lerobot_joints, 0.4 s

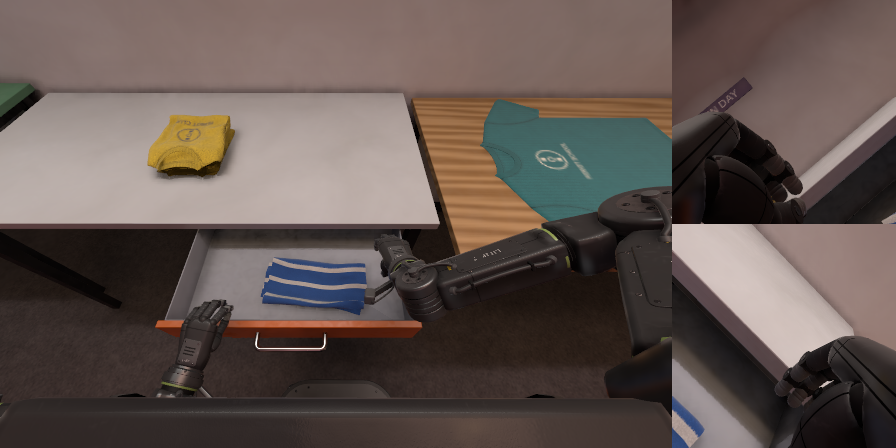R joints 77 42 -124 132 -1 -78 111, 414 -105 851, 25 3 -97, 96 12 25, 47, tips 12 10 105, 18 69 105, 3 69 105, -11 69 102, -23 71 92. L joints 13 72 -99 126 -90 -81 127, 292 227 848, 77 -14 -62, -61 11 -78, 4, tips 13 -32 103, 18 -47 105, 3 -51 105, -11 -50 102, -23 -52 92. Torso joints 740. Base. Head 0 54. Camera 125 1 1400, 58 0 -81, 0 -100 0
{"right_j1.pos": 77.1, "right_j2.pos": 41.7, "right_j3.pos": -124.5, "right_j4.pos": 131.5, "right_j5.pos": -1.3, "right_j6.pos": -78.4, "right_j7.pos": 110.8, "right_grip.pos": 58, "right_thumb_x.pos": 12.4, "right_thumb_y.pos": 9.7, "right_thumb_z.pos": 104.7, "right_index_x.pos": 17.9, "right_index_y.pos": 68.9, "right_index_z.pos": 105.4, "right_middle_x.pos": 3.2, "right_middle_y.pos": 68.8, "right_middle_z.pos": 105.3, "right_ring_x.pos": -10.6, "right_ring_y.pos": 69.0, "right_ring_z.pos": 101.9, "right_little_x.pos": -23.5, "right_little_y.pos": 70.8, "right_little_z.pos": 91.6, "left_j1.pos": 13.2, "left_j2.pos": 71.5, "left_j3.pos": -99.2, "left_j4.pos": 125.5, "left_j5.pos": -90.0, "left_j6.pos": -80.7, "left_j7.pos": 126.9, "left_grip.pos": 5, "left_thumb_x.pos": 13.0, "left_thumb_y.pos": -32.4, "left_thumb_z.pos": 102.9, "left_index_x.pos": 17.6, "left_index_y.pos": -47.2, "left_index_z.pos": 104.6, "left_middle_x.pos": 3.3, "left_middle_y.pos": -50.7, "left_middle_z.pos": 104.9, "left_ring_x.pos": -10.8, "left_ring_y.pos": -50.3, "left_ring_z.pos": 102.3, "left_little_x.pos": -23.1, "left_little_y.pos": -51.7, "left_little_z.pos": 91.7, "t1.pos": 740.4, "forward.pos": 0.0, "left.pos": 0.0, "turn_left.pos": 0.0, "pan.pos": 0.1, "tilt.pos": 54.4}

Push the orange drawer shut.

{"right_j1.pos": 77.1, "right_j2.pos": 41.6, "right_j3.pos": -124.4, "right_j4.pos": 131.5, "right_j5.pos": -1.2, "right_j6.pos": -78.5, "right_j7.pos": 110.8, "right_grip.pos": 58, "right_thumb_x.pos": 12.7, "right_thumb_y.pos": 10.1, "right_thumb_z.pos": 105.0, "right_index_x.pos": 17.4, "right_index_y.pos": 69.5, "right_index_z.pos": 105.0, "right_middle_x.pos": 3.5, "right_middle_y.pos": 69.4, "right_middle_z.pos": 105.9, "right_ring_x.pos": -10.6, "right_ring_y.pos": 69.1, "right_ring_z.pos": 101.9, "right_little_x.pos": -23.4, "right_little_y.pos": 70.9, "right_little_z.pos": 91.6, "left_j1.pos": -17.9, "left_j2.pos": 65.7, "left_j3.pos": -73.0, "left_j4.pos": 114.3, "left_j5.pos": -105.5, "left_j6.pos": -81.4, "left_j7.pos": 133.8, "left_grip.pos": 9, "left_thumb_x.pos": 13.0, "left_thumb_y.pos": -29.4, "left_thumb_z.pos": 104.8, "left_index_x.pos": 17.6, "left_index_y.pos": -49.7, "left_index_z.pos": 105.2, "left_middle_x.pos": 4.3, "left_middle_y.pos": -49.7, "left_middle_z.pos": 105.2, "left_ring_x.pos": -10.8, "left_ring_y.pos": -50.7, "left_ring_z.pos": 102.4, "left_little_x.pos": -23.2, "left_little_y.pos": -52.5, "left_little_z.pos": 91.7, "t1.pos": 740.3, "forward.pos": 0.1, "left.pos": 0.0, "turn_left.pos": 0.0, "pan.pos": 0.1, "tilt.pos": 54.4}
